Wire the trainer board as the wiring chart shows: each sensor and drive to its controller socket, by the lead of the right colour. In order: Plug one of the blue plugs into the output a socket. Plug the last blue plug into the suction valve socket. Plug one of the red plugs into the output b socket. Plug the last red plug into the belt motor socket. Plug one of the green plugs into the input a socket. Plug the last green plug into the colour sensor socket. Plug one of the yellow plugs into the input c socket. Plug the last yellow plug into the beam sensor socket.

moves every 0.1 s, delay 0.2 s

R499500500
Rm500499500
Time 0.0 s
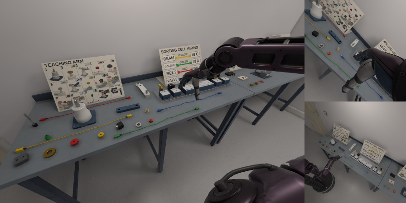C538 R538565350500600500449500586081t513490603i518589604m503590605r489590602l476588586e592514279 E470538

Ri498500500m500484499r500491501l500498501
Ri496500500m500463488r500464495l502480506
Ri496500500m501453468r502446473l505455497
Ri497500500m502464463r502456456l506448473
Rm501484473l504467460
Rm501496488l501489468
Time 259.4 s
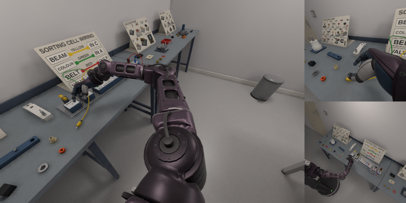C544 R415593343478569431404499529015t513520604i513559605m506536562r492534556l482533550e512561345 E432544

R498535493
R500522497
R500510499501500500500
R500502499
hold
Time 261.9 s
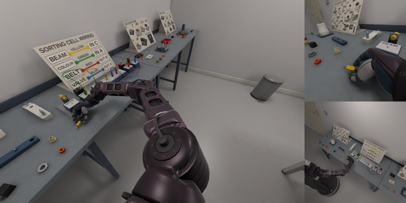C544 R408619337492571430401500511014t513521604i513559605m506536562r492534556l482533550e494574341 E432544

Rt499503500i500496500
Rt499503500i500496500
Rt500504500i500495500
Rt500504500i500495500
Rt500504500i501495500
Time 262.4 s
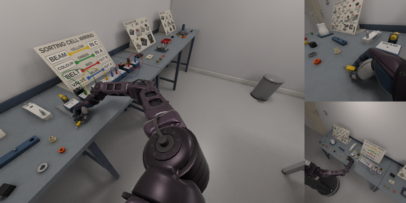C544 R408619337492571430401500511006t513526604i513552605m506536562r492534556l482533550e494574341 E432544

Rt500504499i501495499
Rt501511497i502489496m500500498r500500498l500500498
Rt502517494i503483493m500500497
R501495499r500500497
R502485498m500500497l500500498
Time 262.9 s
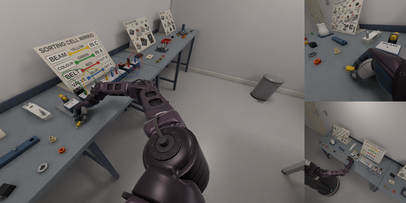C544 R408619337492571430401500511002t513528605i513549606m506536561r492534555l482533550e494574341 E432544

R503474498t501514496i501486495m500500497r500500498
R504467496t501509497i500491497r500500498l501500498
R503471497t501508498i501492498m500500497r500500498l501500498e508484505
R502484498t501509497i502490497r500500498
Rt501508498i501492497r500500498l500500498
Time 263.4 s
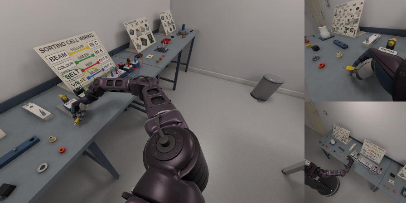C544 R409609336492571430401500511002t512528605i513549606m506536557r492534551l482533547e498569343 E432544

Rm500501499r500501498
R500499499l500501499
hold
hold
hold
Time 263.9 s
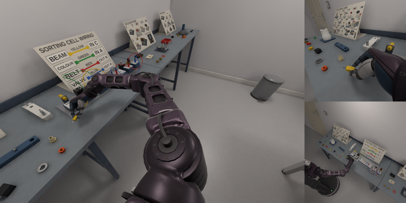C544 R409607336492571430401500511003t512528605i513549606m506537554r492534549l482534544e498568343 E432544

hold
R499488500505499499500
R498475502511497499500
R497463503516496499500t501509497i501491497r499501500
R496459504518496498500i501492498
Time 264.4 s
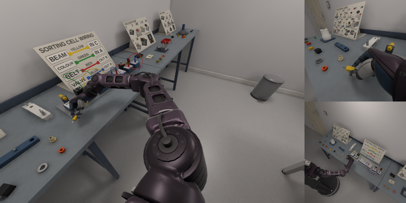C544 R409604336493573432401500510003t512528605i513549605m506537554r492534549l482534544e498565343 E432544

R496458504519496498500t501509498
R496457504520495499500t501510497i501490497
R496458504520495500500t501508498i501491497r500501499
R495459504519495500500e489475498
R494461506519495500500
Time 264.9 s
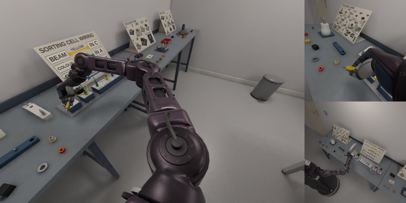C544 R407587340499590456400500503002t512528605i513549606m506537554r491535549l482534544e495556344 E432544

R492464509519496500500
R489469513520496500500
R485474518520495501500
R479485525519495501500
R473496531519496502500t501510497i502489496
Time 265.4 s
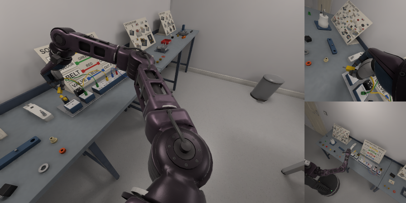C544 R403569347501600491400500495002t512528605i513549606m506537554r491536548l482534544e487544341 E432544

R473509531519496502500t501512496i502488495m500500499l500500499
R478519525520495502500t502513496i503486495r500500499l500501499
R485526516520495502500t502515495i503485495
R491529507520496503500t502516494i502484494e508512504
R497530499520496504500
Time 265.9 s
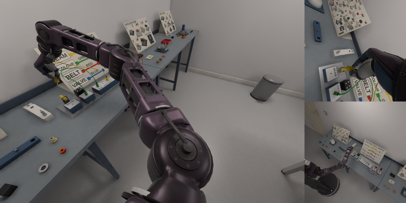C544 R392569361498598520401501487002t512528605i514549606m506537554r491536548l482535544e477543337 E432544

R501530495520495504500t503515495i502486494
R503532491519495504500t503510497i502490496m500501499r500501499
R503534490519495504500t502508498i501492497m500501500r500501500
R503533490518496505500m500500501r500500501
R503534491516496504500l500499501
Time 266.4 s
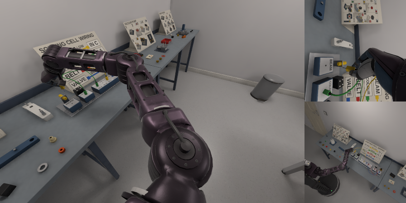C544 R390585362489583554402501479002t513528604i514549606m506538553r492536547l482535543e484550341 E432544

R503531494510497503500
R502526496505498501500
R501515498m500500501
hold
hold
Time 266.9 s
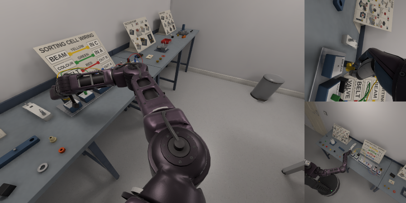C544 R390599360482571568403500474003t513528605i513549606m506538554r492536548l482534544e486557342 E432544

hold
hold
hold
hold
hold
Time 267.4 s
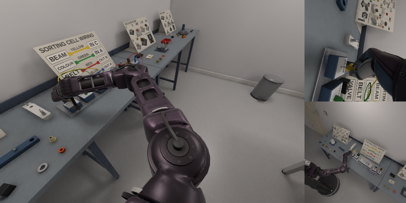C544 R390600359482571568404500474003t513528605i513549606m506538555r492536548l482534544e486558341 E432544

hold
R501501499502500502500
R501503499503500504500
R501504499503500503500
R500504499
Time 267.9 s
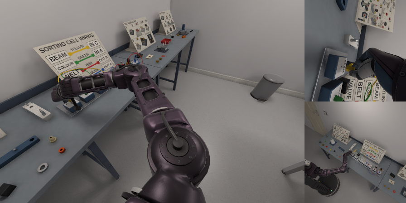C544 R391601360480569569403499474003t513528605i513549606m506538555r492536548l482534544e487559342 E432544

R500505499
R500505499
R501503499
hold
Rt502511497i502490497m500500499
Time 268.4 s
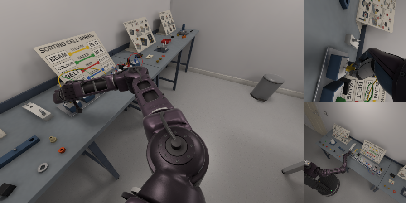C544 R390603360479568570404498474003t512528605i513549606m506538555r492536548l482534544e487560342 E432544

Rt502512496i502488496r500500499l501501499
Rt502514496i502487495
Rt503514495i503485494m500500499
R501502500t504522491i504477489
R501505500t505528487i506471485e499498500
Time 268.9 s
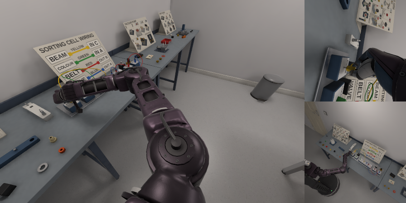C544 R390603360479568570404498474002t512529604i513549606m506538554r492536547l482535543e487560342 E432544

R502508500t505529486i505471484
R502509501
R502509501
R503511501
R503512501
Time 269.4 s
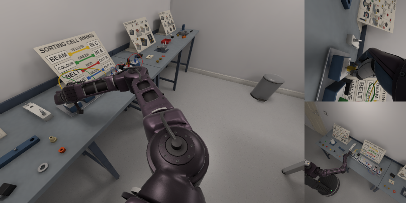C544 R390604360479568571404497474001t511530604i513549606m506538553r492536547l482535543e487560342 E432544

R502513502
R502513502
hold
Rt508527487
hold
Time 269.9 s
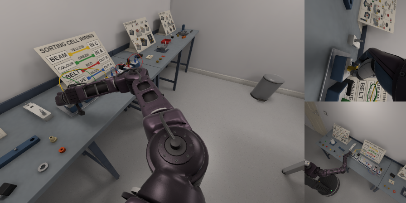C544 R391606360478567571404497473000t510530604i513549606m506538553r492536547l482535543e487562342 E432544

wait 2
R501506502
R500503501t509527487
R499501501
R499499500
R499498500
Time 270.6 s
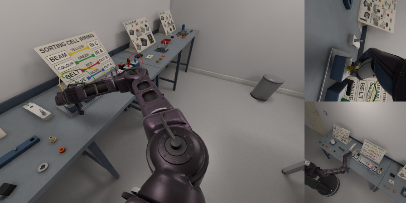C544 R391606360479568570404497474001t511530604i513549606m506538553r492536547l482535543e487561342 E432544

R500497499
hold
R500498499t505526488i505475487m500500499l500500499
Rt503517494i503482493r500501499
Rt503514496i502486495
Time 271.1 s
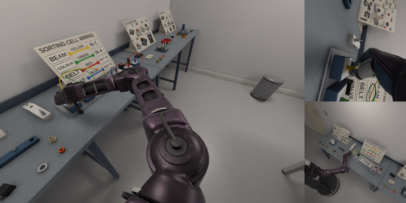C544 R391605360480568570404498474001t514529604i513548606m506538553r492536547l482535543e487560341 E432544

Ri501485494
Rt502514495
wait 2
Rt501508498i501493498
Rt500500501i500501500
Rt500498500i500502500
Rt500496500i499504500
Rt500491499i499510500m500500502r500499501l500499501
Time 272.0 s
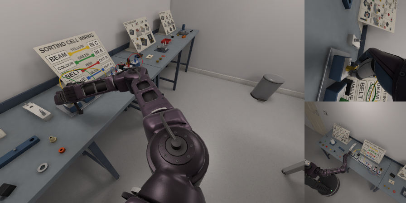C544 R390605360479568570404498474005t514526606i513550606m506538552r492537547l482535542e487560341 E432544

Rm500499506r500497503l500499502
Rt499496499i500506499m500499504r500499504l501498505
Rm499500506r500499503l500499504
Rt499501500i500499500m499500505r500499506
hold
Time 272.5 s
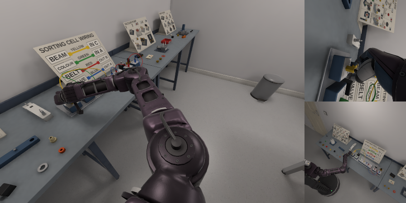C544 R390605360479568570404498474016t513519604i513559605m506537557r492535550l482533546e487560341 E432544

R502495495i500499500m500500502l500500501
R504486489m500500501l500500501
R505474481m500500501l500500501
R507464475l501499502
R506454477
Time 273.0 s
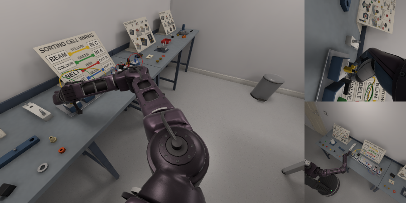C544 R391602357479568570404498474015t513520605i513559605m505536561r492533555l482533548e487560342 E432544

R504448486
R502443494l500500501e502473500
R501441498
R500442498
R500446498
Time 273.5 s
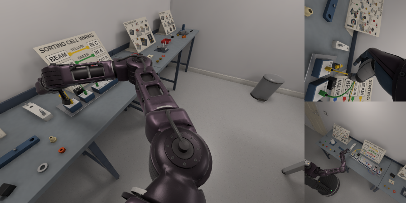C544 R393574350479568570404498474015t513520605i513559605m505536562r492533555l482532550e489547342 E432544

R500453498
R500464499
R500476499
hold
hold
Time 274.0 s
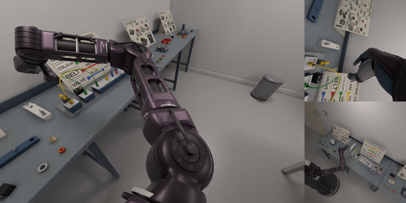C544 R393554350479568570404498474015t513520605i513559605m505536562r492533555l482533550e487539341 E432544

hold
hold
hold
hold
hold
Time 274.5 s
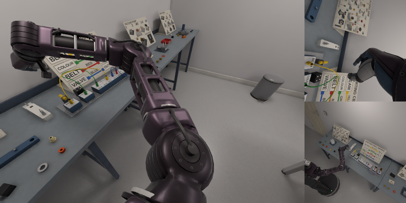C544 R393553350480568570403498474015t513520605i513559605m505536562r492533555l482533550e487539340 E432544

hold
hold
hold
hold
hold
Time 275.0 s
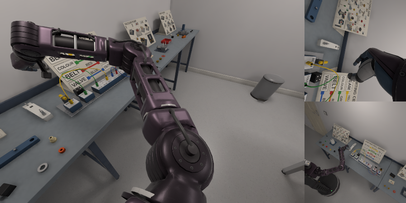C544 R393553350480568570403498474015t513520605i513559605m505536562r492533555l482533550e487539341 E432544

done
